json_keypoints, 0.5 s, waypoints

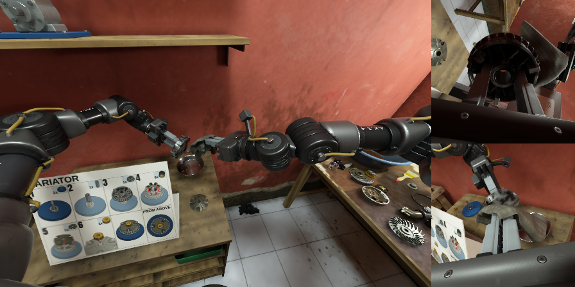R 506 82 330, 48 82 -30, 85 -53 -9, 3. L 563 228 249, -28 -89 -35, -16 -31 94, 33. Base. Camera 135 12 622, 77 11 -63, 14 -99 0
{"right": {"points": [447.8, -16.3, 365.8, 495.8, 88.5, 330.7, 515.2, 76.5, 328.6]}, "left": {"points": [596.9, 335.4, 291.0, 558.7, 220.0, 273.6, 567.2, 236.5, 224.5]}, "base": [0.0, 0.0, 0.000]}

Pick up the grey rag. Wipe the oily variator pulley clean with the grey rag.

{"right": {"points": [450.6, -4.1, 361.4, 498.6, 103.9, 337.1, 520.4, 90.5, 334.2]}, "left": {"points": [604.8, 267.1, 314.5, 546.9, 166.1, 345.3, 548.7, 161.0, 324.8]}, "base": [0.0, 0.0, -0.001]}
